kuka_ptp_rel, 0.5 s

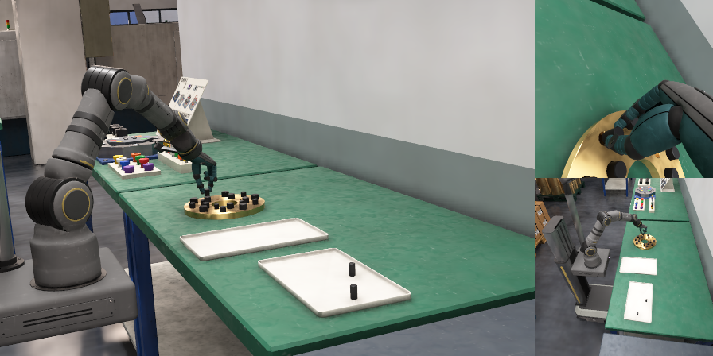R joints -30 29 18 91 -42 32 50, 472 361 42, 0 0 -100, 92 39 0, 3, tips 13 28 105, 13 50 105, 6 37 55. Torso joints 475. Base. Camera -62 -1412 441, 37 91 -20, 92 -38 -5

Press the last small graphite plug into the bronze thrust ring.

PTP_REL {A1 -0.68, A2 0.54, A3 -0.79, A4 0.54, A5 -0.91, A6 -0.99, A7 1.25}
GRIP(0.0)
